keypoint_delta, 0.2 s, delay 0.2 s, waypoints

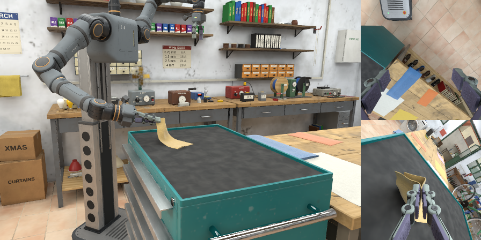R -99 224 1077, 92 25 31, 39 -74 -55, 3. L 104 -148 1711, 0 100 0, 41 0 91, 106. Camera 1268, 0 20 98, 100 0 0

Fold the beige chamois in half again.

R523492466496498510501506492 L500500500
